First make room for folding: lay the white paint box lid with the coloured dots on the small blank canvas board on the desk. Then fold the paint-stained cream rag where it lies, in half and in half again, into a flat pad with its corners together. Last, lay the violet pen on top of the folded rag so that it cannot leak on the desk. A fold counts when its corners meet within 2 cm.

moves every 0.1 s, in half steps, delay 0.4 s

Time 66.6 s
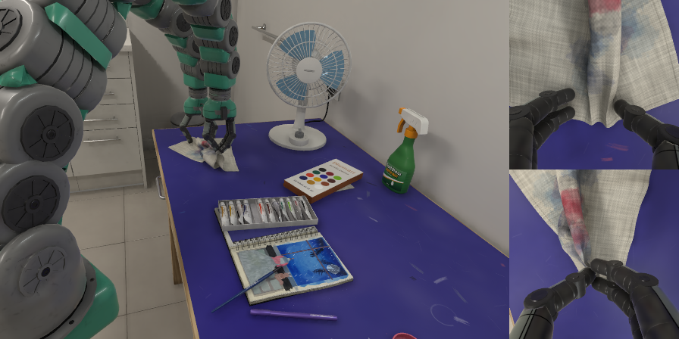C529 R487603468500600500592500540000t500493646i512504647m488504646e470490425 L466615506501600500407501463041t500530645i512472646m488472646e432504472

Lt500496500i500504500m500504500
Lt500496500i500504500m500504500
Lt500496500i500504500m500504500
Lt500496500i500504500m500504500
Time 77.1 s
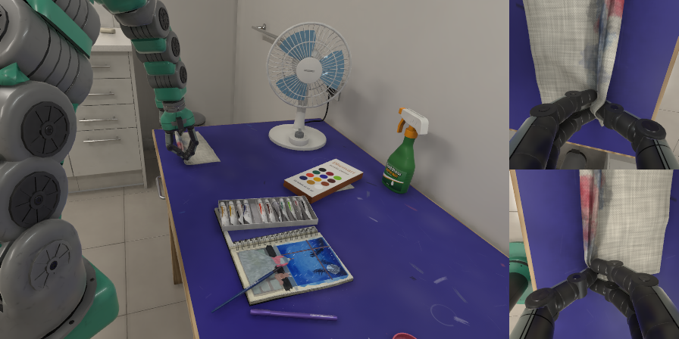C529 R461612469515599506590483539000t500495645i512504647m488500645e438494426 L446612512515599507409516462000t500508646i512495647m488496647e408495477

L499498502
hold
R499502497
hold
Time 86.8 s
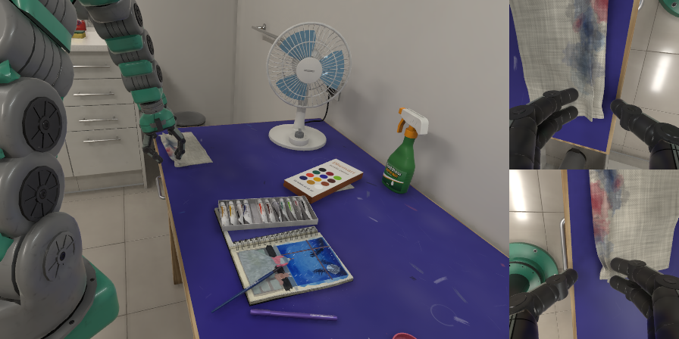C529 R450611464518598508590480539036t500473645i512526646m488525647e431490423 L434612507520598508410521462036t500527646i512474647m488474647e381501477

R546464406496498502500e552454424 L512456496493480517500
R549472401497494501500e549460422 L517468492495470511500
R555486402497486501500e553472427 L519482493497464505500
R562496402497478501500 L515494491499460502500
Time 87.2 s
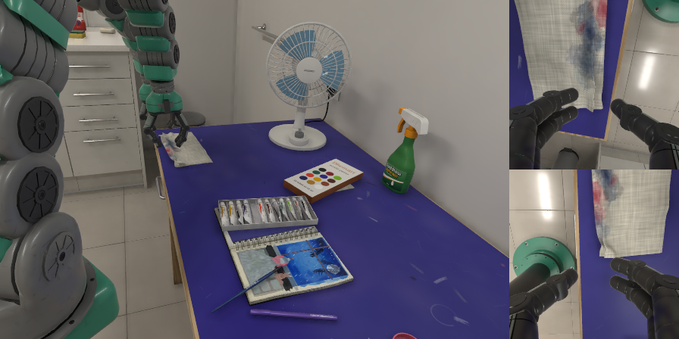C529 R452596458502600502592498540036t500473645i512526646m488525647e447479416 L435604507510599504409510460036t500527646i512474647m488474647e387496475

R566504407496472499500 L517502489500460500500
R567506405497470498500 L515502491500462500500
R569508407498470499500 L515500491501462498500e507504493
R567510405498470499500 L515500491501462498500e504504493
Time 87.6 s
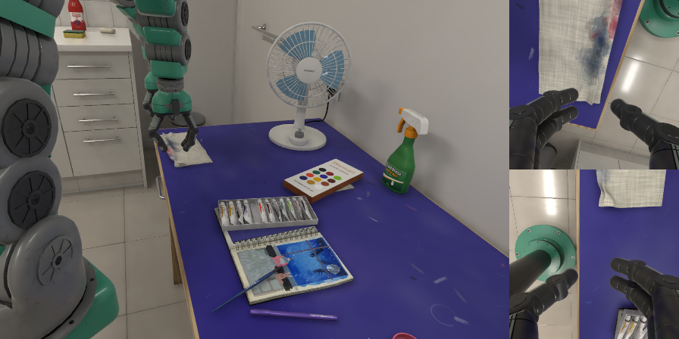C529 R462591438500600501589499545036t500473645i512526646m488525647e458470399 L437597506502600501418502443036t500527646i512474647m488474647e395492472

R568508408498470499500 L515500491499462497500
R569508407498470499500 L515500491499460497500
R567510405498470499500 L517500492499460497500
R567508410498470499500 L517500492499462497500
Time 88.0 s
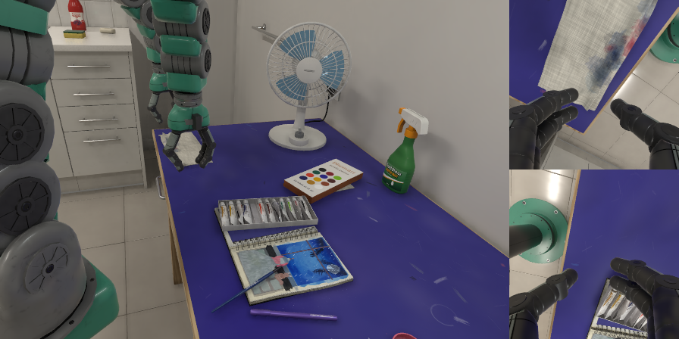C529 R476592418500600501578499563036t500473645i512526646m488525647e472469384 L441597504502600501438502422036t500527646i512474647m488474647e398492471

R566508407497470501500 L517498492499462497500
R566508407497470501500 L515498491499462497500
R566508407498470499500e551512409 L517500492499462497500
R567508410499470497500e546514406 L516500494499460497500
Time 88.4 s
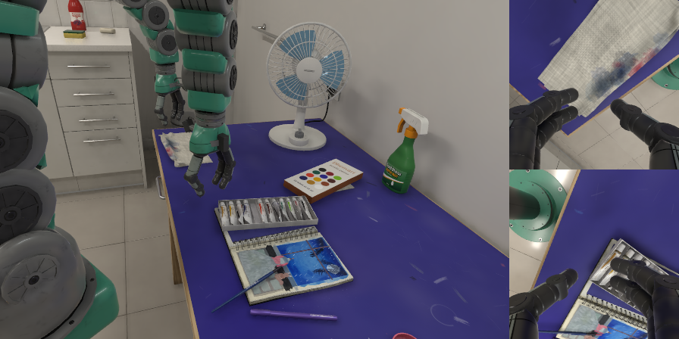C529 R490594398500600501562499578036t500473645i512526646m488525647e484469367 L444597502503600502463503407036t500527646i512474647m488474647e400492470

R567508410498470499500 L516500494499460497500
R568508408498470499500 L515500491498462499500
R566508407498470499500 L514500493498466499500
R565508409498470499500 L512500493499470497500
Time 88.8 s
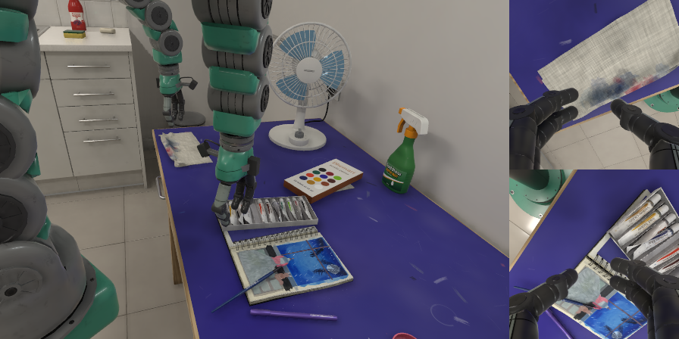C529 R504596378500600501543499590036t500473645i512526646m488525647e496471347 L448597500504600502490502400036t500527646i512474647m488474647e402491469

R560508417498472499500 L509500494499474497500
R554508425498476499500 L509500494498478499500
R541506441498482499500 L507500497498482499500
R526504460498486499500 L504500498498488499500
